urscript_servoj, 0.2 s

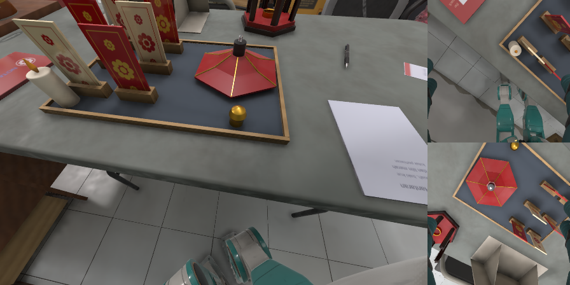R joints 110 75 -46 113 -61 115 163, 381 -217 402, 0 0 -100, 0 100 0, 126, tips 0 -75 146, 12 74 147, -12 74 147. L joints 108 53 -55 79 -85 111 -38, 549 165 335, 0 0 -100, 0 -100 0, 126, tips 0 75 145, 12 -74 147, -12 -74 147. Torso joints 434. Base. Head -30 58. Camera 162 -35 215, 46 -27 -85, -50 -87 0
servoj([1.9262, 1.3173, -0.8086, 1.9764, -1.0675, 2.0038, 2.8415]) # right
rq_move(0) # right
set_thumb([0.000, -0.075, 0.146]) # right
set_index([0.012, 0.074, 0.147]) # right
set_middle([-0.012, 0.074, 0.147]) # right
servoj([1.8903, 0.9265, -0.9676, 1.3852, -1.4922, 1.9379, -0.6574]) # left
rq_move(0) # left
set_thumb([0.000, 0.075, 0.145]) # left
set_index([0.012, -0.074, 0.147]) # left
set_middle([-0.012, -0.074, 0.147]) # left
set_torso([0.434])
set_base([0.000, 0.000, 0.0000])
set_head([-0.5240, 1.0120])

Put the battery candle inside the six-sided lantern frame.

servoj([1.9255, 1.3194, -0.8073, 1.9787, -1.0677, 2.0022, 2.8412]) # right
servoj([1.8915, 0.9250, -0.9686, 1.3839, -1.4923, 1.9397, -0.6570]) # left
set_base([-0.014, -0.032, 0.1164])
